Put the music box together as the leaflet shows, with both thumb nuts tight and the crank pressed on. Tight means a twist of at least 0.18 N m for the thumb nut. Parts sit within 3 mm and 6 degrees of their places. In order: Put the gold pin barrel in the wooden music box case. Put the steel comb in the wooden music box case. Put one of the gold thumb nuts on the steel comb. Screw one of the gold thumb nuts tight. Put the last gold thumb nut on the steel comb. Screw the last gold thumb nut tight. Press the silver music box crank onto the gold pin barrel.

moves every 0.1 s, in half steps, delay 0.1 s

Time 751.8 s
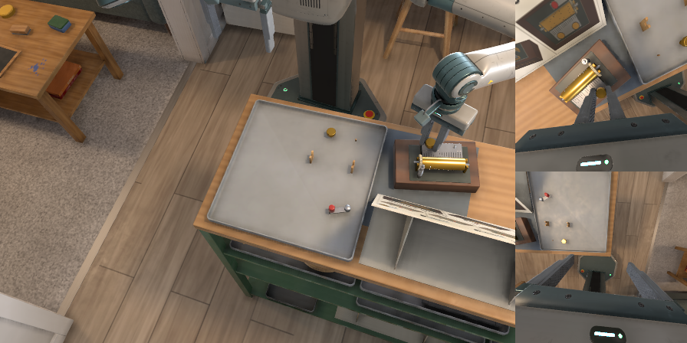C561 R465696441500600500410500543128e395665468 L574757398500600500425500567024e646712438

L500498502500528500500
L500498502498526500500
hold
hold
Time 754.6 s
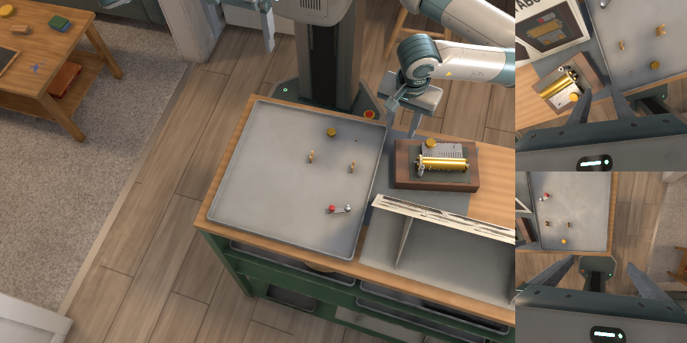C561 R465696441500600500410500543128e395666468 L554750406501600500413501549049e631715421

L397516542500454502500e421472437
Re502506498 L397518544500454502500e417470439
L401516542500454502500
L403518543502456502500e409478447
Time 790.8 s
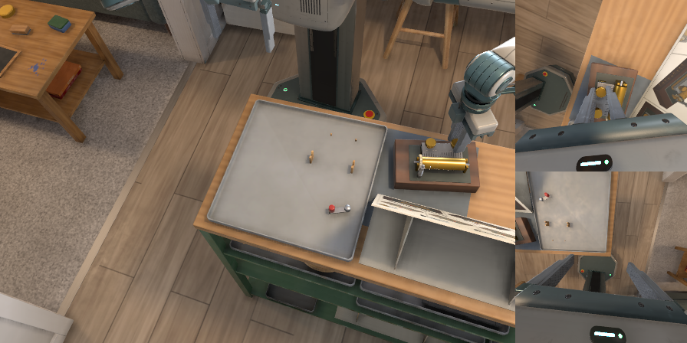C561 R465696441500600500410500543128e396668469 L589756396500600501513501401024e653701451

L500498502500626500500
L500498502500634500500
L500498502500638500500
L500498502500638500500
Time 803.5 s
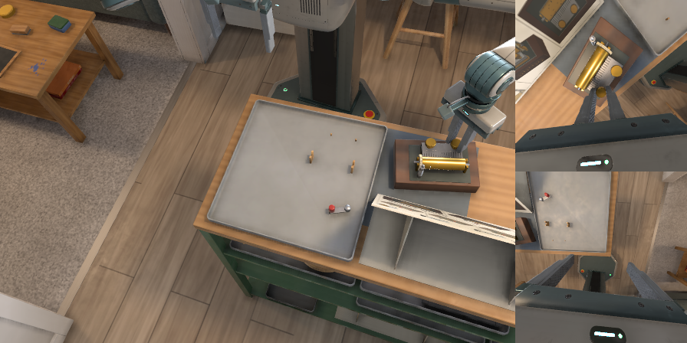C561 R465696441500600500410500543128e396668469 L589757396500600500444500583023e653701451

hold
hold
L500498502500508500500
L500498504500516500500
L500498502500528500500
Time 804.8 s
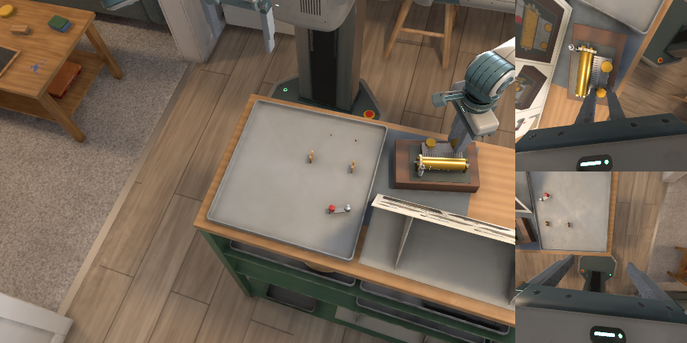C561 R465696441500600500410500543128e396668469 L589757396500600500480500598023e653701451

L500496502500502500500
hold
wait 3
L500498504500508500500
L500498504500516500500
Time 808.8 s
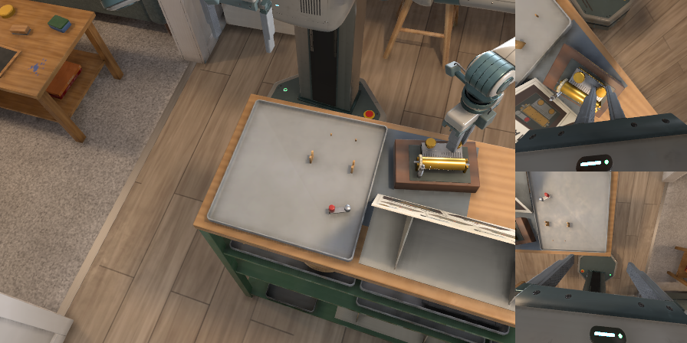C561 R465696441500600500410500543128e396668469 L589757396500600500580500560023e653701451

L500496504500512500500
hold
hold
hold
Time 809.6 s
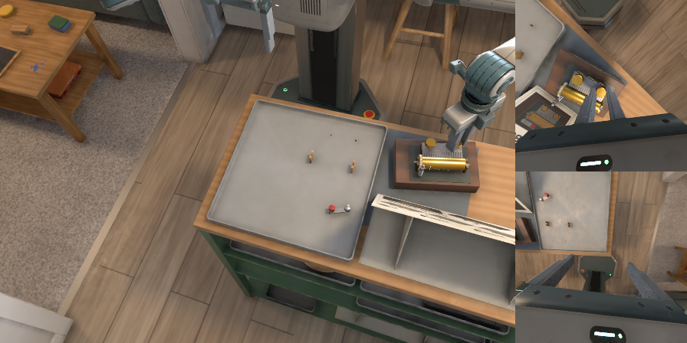C561 R465696441500600500410500543128e396668469 L589757396499600500587500549023e653701451

L500496504500546500500
L500496504500548500500
L500498504500542500500
L500498504500534500500
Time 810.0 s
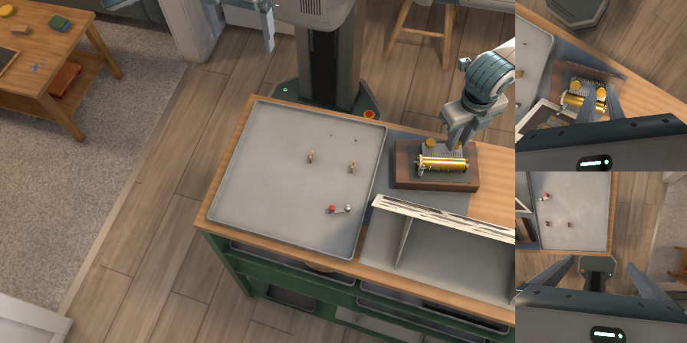C561 R465696441500600500410500543128e396668469 L589757396499600500596500527023e653701451

L500498502500522500500
hold
hold
hold
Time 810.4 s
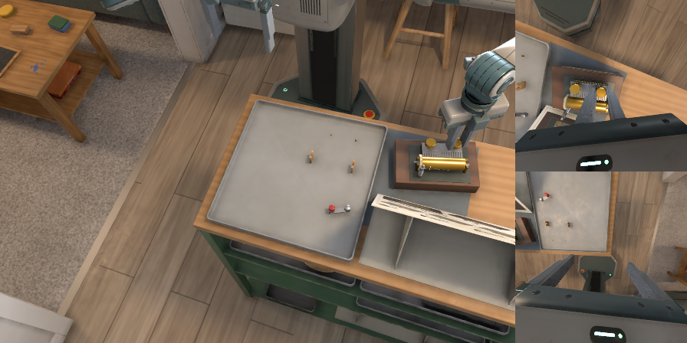C561 R465696441500600500410500543128e396668469 L589757396499600500599501516023e653701451

hold
L500498504498508500500
L500498504498518500500
L500498504500530500500
L500498504500540500500
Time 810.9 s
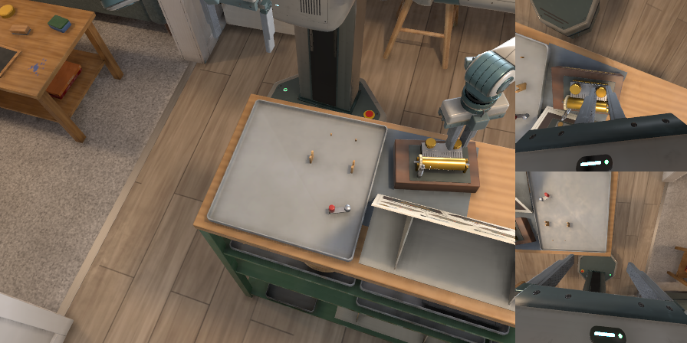C561 R465696441500600500410500543128e396668469 L589757396499600500599501513023e653701452

L500498504500546500500
L500498502500548500500
L500498502500542500500
L500498502500534500500
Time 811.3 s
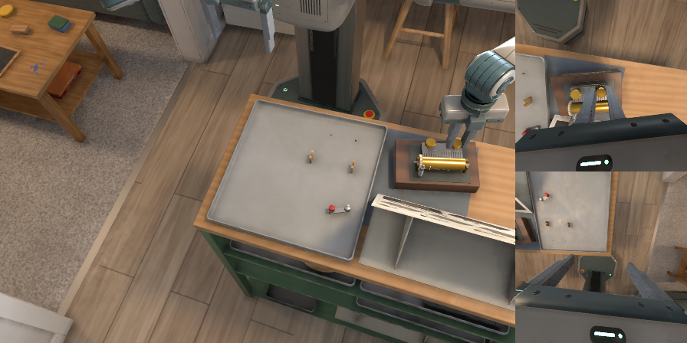C561 R465696441500600500410500543128e396668469 L589757396499600500600501491023e653701452

L500496502500522500500
hold
hold
hold
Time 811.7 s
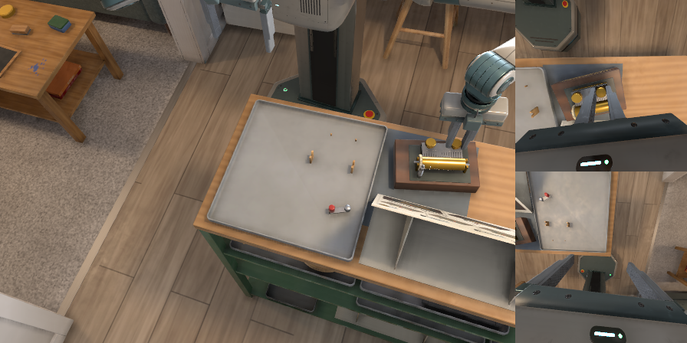C561 R465696441500600500410500543128e396668469 L589757396499600500597501477023e653701451

hold
L500496502500502500515
L500496502500502500511
hold
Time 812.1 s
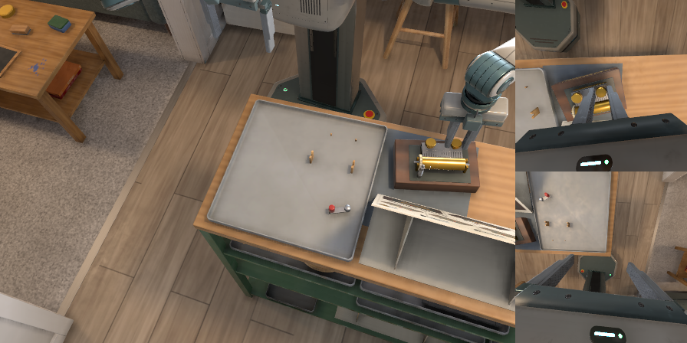C561 R465696441500600500410500543128e396668469 L589756396499600500597501476038e653701451

hold
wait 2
L500494504
L500488504
L500476504
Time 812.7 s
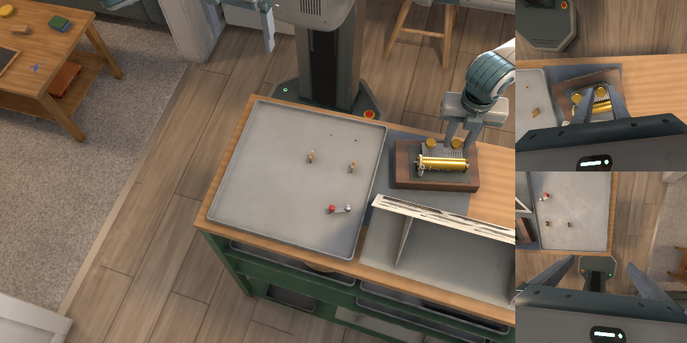C561 R465696441500600500410500543128e396668469 L589756396499600501597501476034e653701451

L496466502498498500504
L488460503498494500500
L480458505498486500500e482540463
L463466508500476500497e473552448
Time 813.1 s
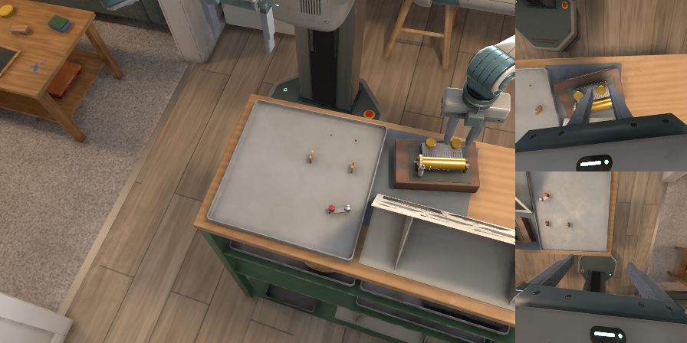C561 R465696441500600500410500543128e396668469 L589753396499600500597501476038e653703450

L449474511500466500500e464560436
L435482512498460500500
L429488512498454500500e446562423
L427490512498452498500e444542427
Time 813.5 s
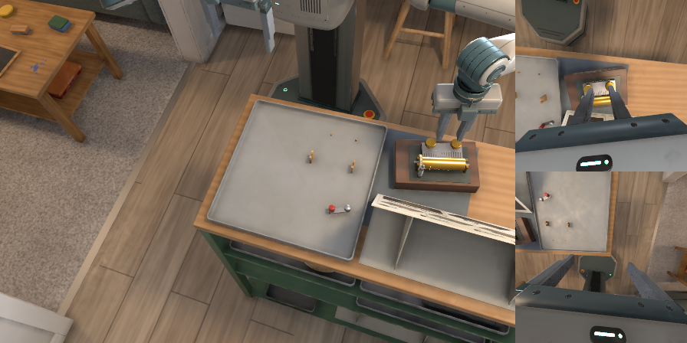C561 R465696441500600500410500543128e396667469 L582748397499600499600501493035e648711442

L425490512498450498500e446518433
Re502498500 L423488510498448500500e448502437
L423492510498448500500e449496441
L426496504496448500500e445496441
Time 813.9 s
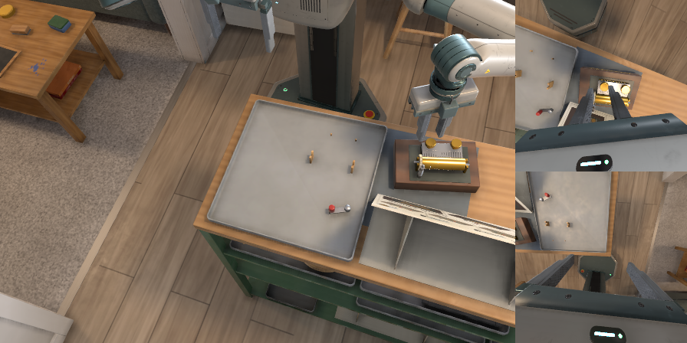C561 R466696441500600500410500543128e396667469 L571747398500600498598500519035e640716431

L424496496496448500500e441494439
L427504488496450498500
L427508480496450498500e437494444
L427510476496450498500e439484448
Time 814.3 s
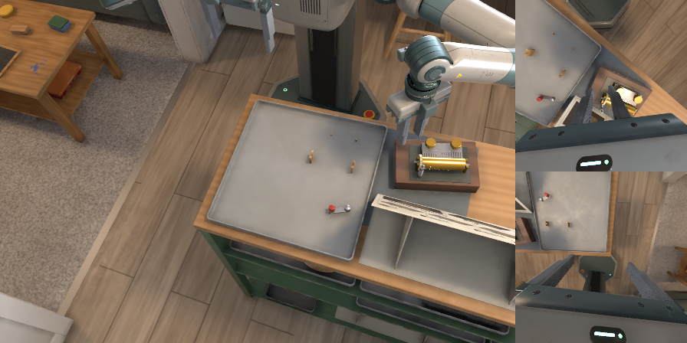C561 R465696441500600500410500544128e396668469 L559747398502600497589500546035e631715421

L427512474496450498500e445472455
Re500506498 L429514474496450498500e444468457
L429512474496450498503e444464459
Re504508500 L429510472496450498500e442458461
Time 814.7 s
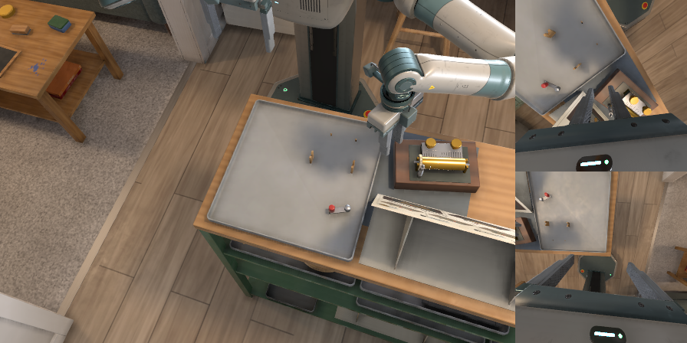C561 R465696441500600500410500543128e395666469 L547749393505600496573500569035e621712413

L429508474496450498496e440454462
L431512474496450498500e438456464
Re502504500 L431510472496450498500e436460466
L438514468496452498500e438464470
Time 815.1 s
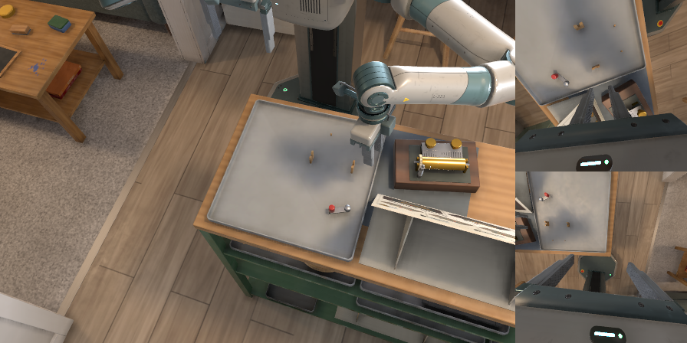C561 R465696441500600500410500543128e396667469 L536751389507600496551500586034e612705407

L444520465498454498500
L454522457498458498500
L463526450498460500500
L471530444498462500500
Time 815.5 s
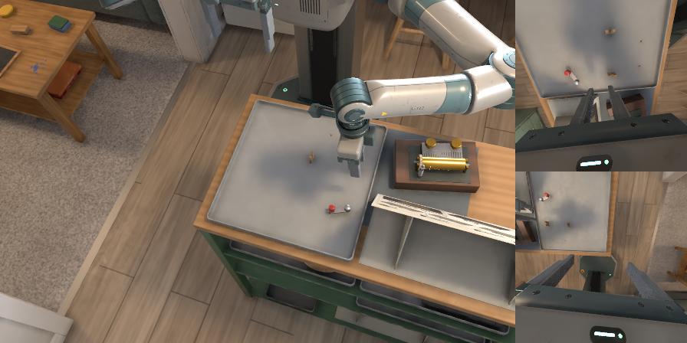C561 R465696441500600500410500543128e396667469 L527754383510599498527500596034e602701402

L475532442498464500500
L479534443498466500500
L481534447498470500500
L485534453498474500500e473512488
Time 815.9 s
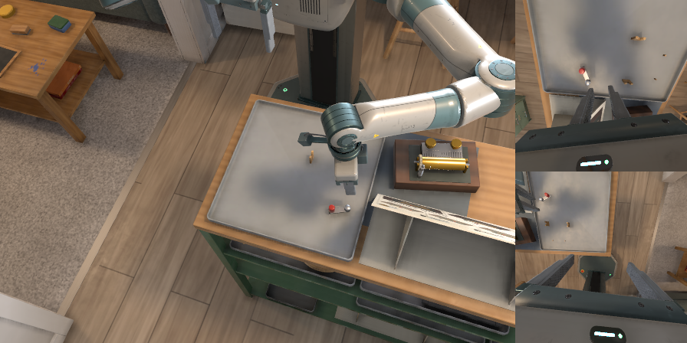C561 R465696441500600500410500543128e396667469 L523759373511599500507500600034e596703399

Re500506498 L488532463498480500500
L494530474e484510495
L499528486
L500518492
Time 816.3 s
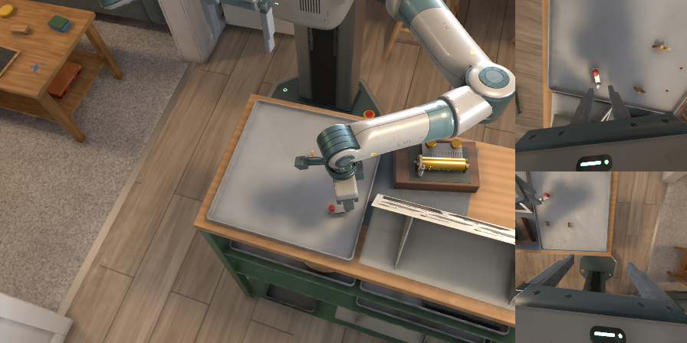C561 R465696441500600500410500544128e396667469 L521765366511599501494500600034e592706398

L500510498500498502500
L500506500
hold
hold
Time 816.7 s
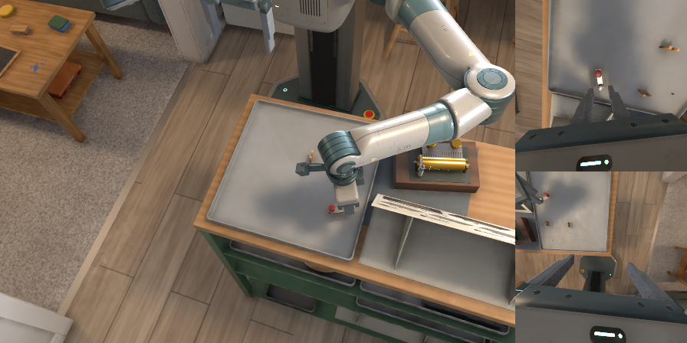C561 R465696441500600500410500543128e397668469 L521768365510599501493500600034e592706398

hold
hold
L500500504498500500503
L500506504498500500496
L500512504
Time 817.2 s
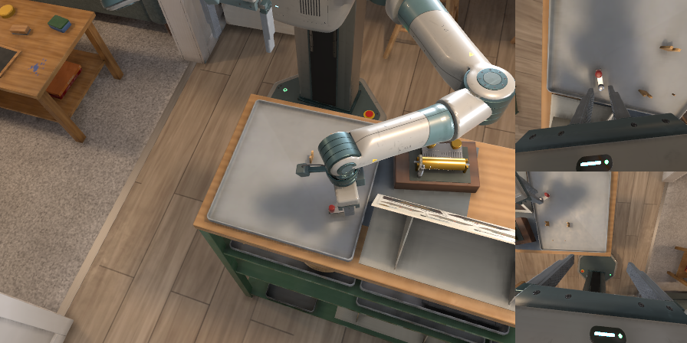C561 R465696441500600500410500543128e397668469 L521768365510599501493500600037e592707398

L500518502500502500500
L500522502
L500524502
L500520502
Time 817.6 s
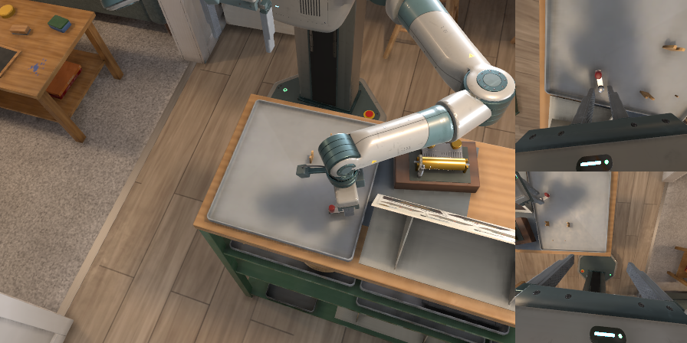C561 R465696441500600500410500543128e397668469 L521771365510599500494500600030e593708398

L500516502500500500503
hold
L498504502500500500495
hold
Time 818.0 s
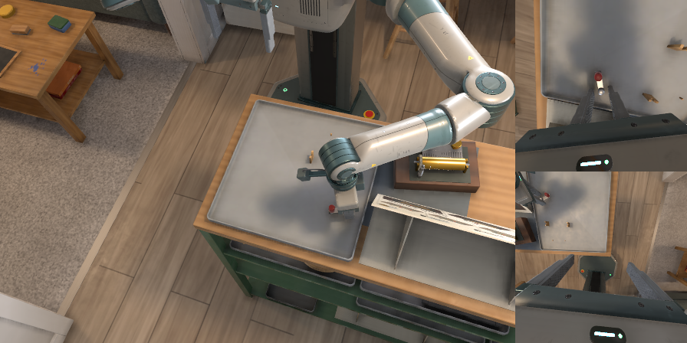C561 R465696441500600500410500543128e397668469 L521774365510599501494500600033e593710398

L498498502500500500472
hold
hold
L500496504
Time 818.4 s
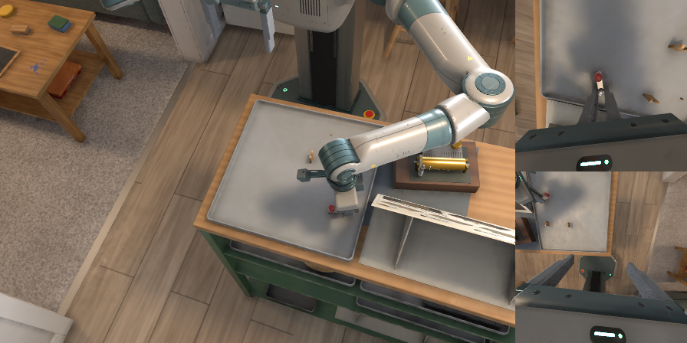C561 R465696441500600500410500543128e397668469 L521775365510599501494500600015e593710398

hold
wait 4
L500494502
L500490502
L500484502
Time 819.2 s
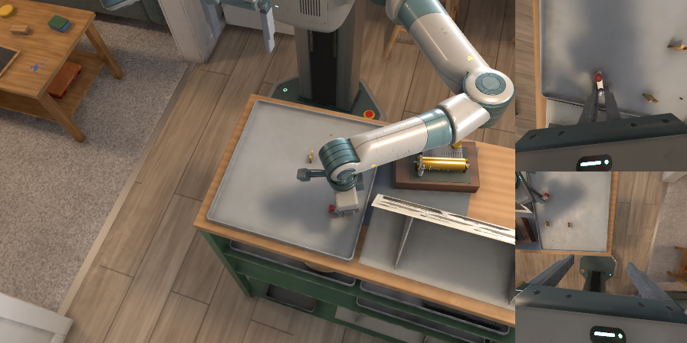C561 R465696441500600500410500543128e397668469 L521775365510599501494500600015e593710398

L500476504
L499468510500494500500
L499458518500488498500
L500450530500478498500
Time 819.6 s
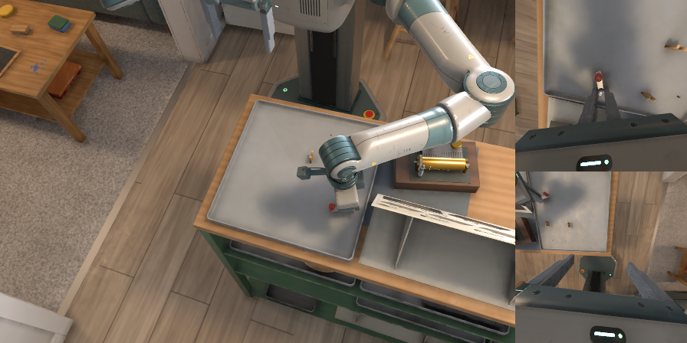C561 R465696441500600500410500543128e397668469 L521772365510600501493500600015e593708398

L500444540500468500500
L501438550500460500500
L501436558500454500500
L503440558500450500500e510470507
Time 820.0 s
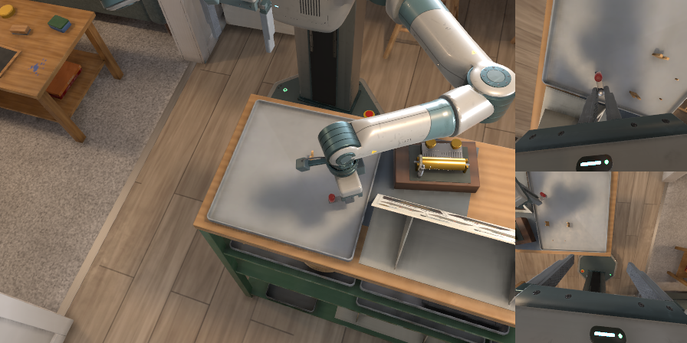C561 R465696441500600500410500543128e397668469 L521764370510599502478500598015e594705399

Re498498502 L503444554500448500500
L509452547502448500500
L516460539502448500500
L522470531502448500500
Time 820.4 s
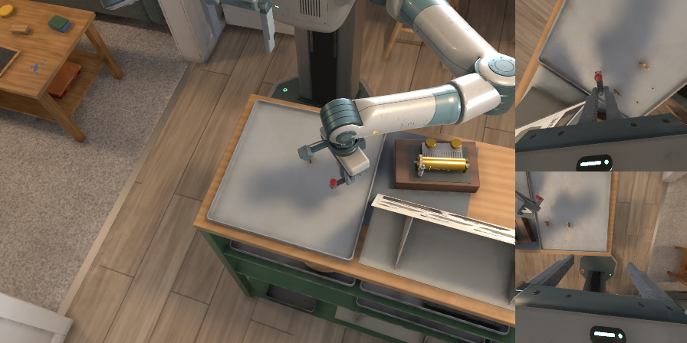C561 R465696441500600500410500544128e396667470 L522755379509600504452501588015e596700400

L527478524500448500500
L529482520500448498500
L529484518500448498500
L529484518502450500500
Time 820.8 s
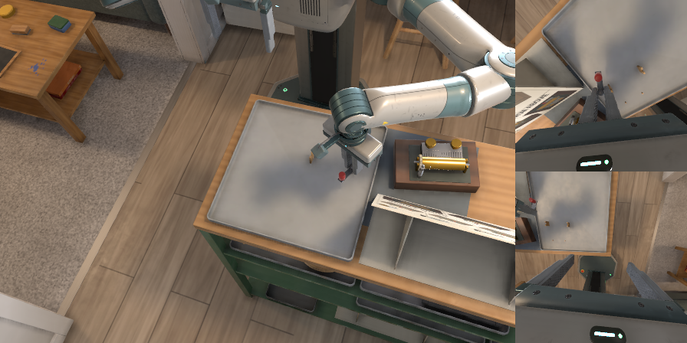C561 R466696441500600500410500543128e396667470 L526751383507599507429500570015e601699402

L529484518502450500500
L529484516500448500500
L529484516500448500500
L529484516500448500500
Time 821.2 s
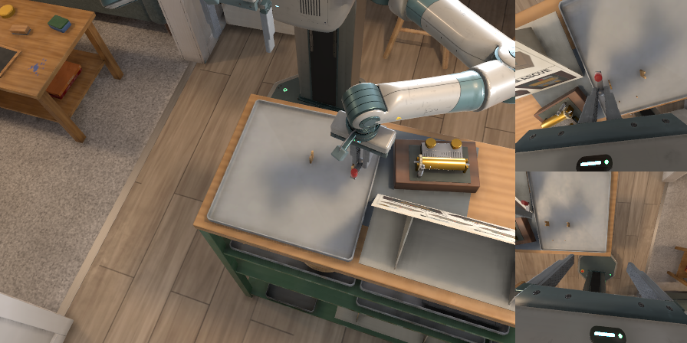C561 R465696441500600500410500543128e396667470 L531749385505599509412500548015e606698405

L529484516500448500500
L529484516500448500500
L529482516500448500500
L529482518500450500500e535492522
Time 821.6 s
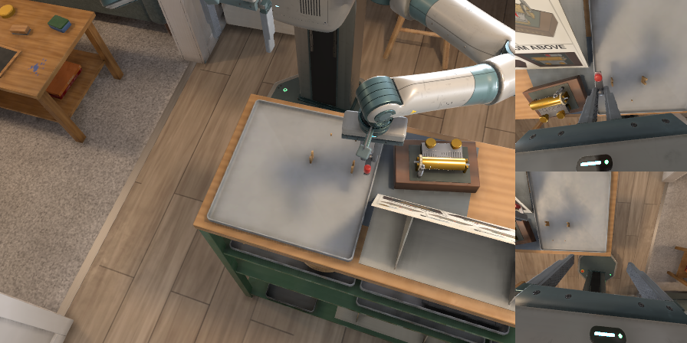C561 R465696441500600500410500543128e396667470 L536747387502599510402500520015e612698408

L531482518500450500500
L531484514500448500500
L531486512500448500500
L530490506500448500500
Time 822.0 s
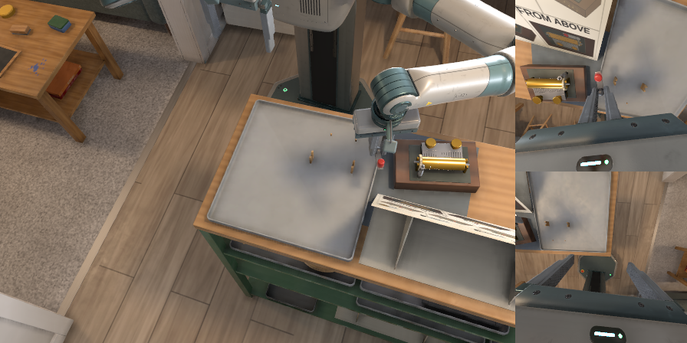C561 R465696441500600500410500543128e396667470 L540744389499599510400500492015e618697412

L530492502500448498500
L532494496500448498500
L533494492500448500500
L533496488500448500500
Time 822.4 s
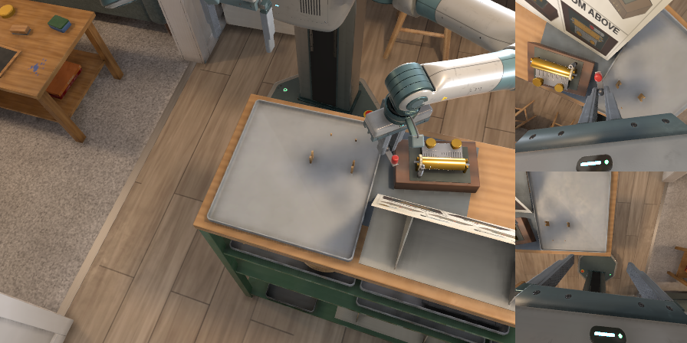C561 R465696441500600500410500543128e396667470 L545743389497599510407500464015e623698415

L535496488500448500500
L533496488500450500500
L533496488500450500500
L533498488500448500500
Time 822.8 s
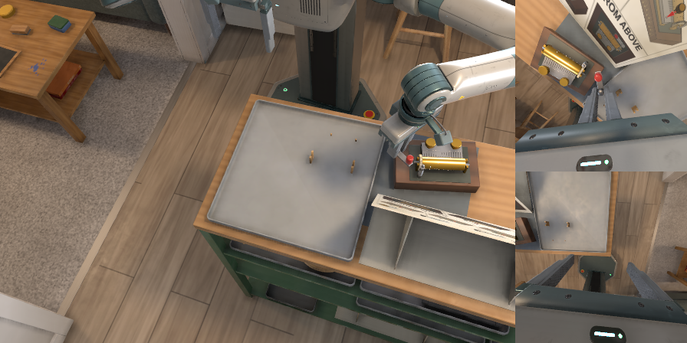C561 R465696441500600500410500543128e396667470 L550743388494599509419500442015e628699419

L533498488498448500500
L533498488498448500500
L533498486498448500500
L535498486500448500500
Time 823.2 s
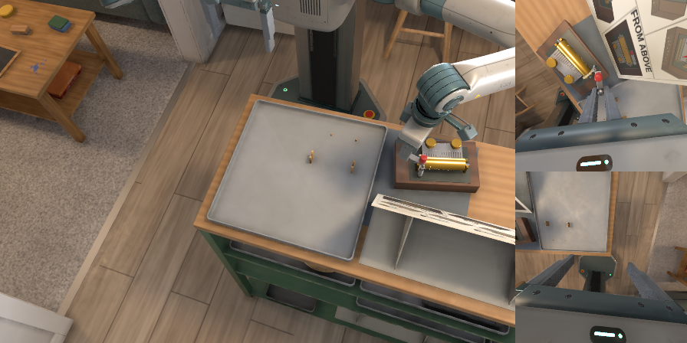C561 R465696441500600500410500543128e396667470 L556743385492599506441500419015e632700423

L533500486500448500500
L533504486500450498500
L531508488500454498500
L527514492500460498500
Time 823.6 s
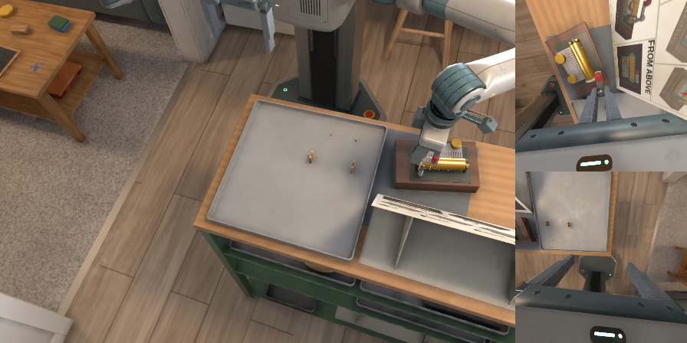C561 R465696441500600500410500543128e396667470 L562743382490599504467500406015e635701426

L520518493500468500500
L512518497498478500500
L506516500
L502510502
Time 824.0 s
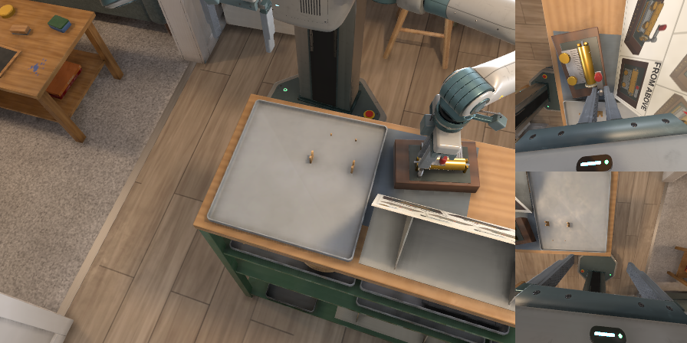C561 R465696441500600500410500543128e396667470 L565746381490599502484501401015e638703428

L500506502
hold
L500500502
hold
